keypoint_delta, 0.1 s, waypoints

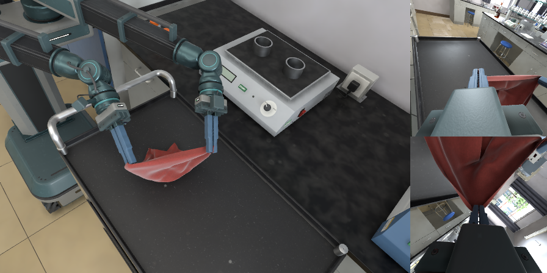R -122 579 352, 45 40 -80, 67 -74 1, 2. L 80 580 402, 5 40 -92, -91 -36 -20, 2. Camera 1580, 9 79 60, 99 -11 0

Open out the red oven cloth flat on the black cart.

R516487493495469483492479488 L515486505487473492497475489
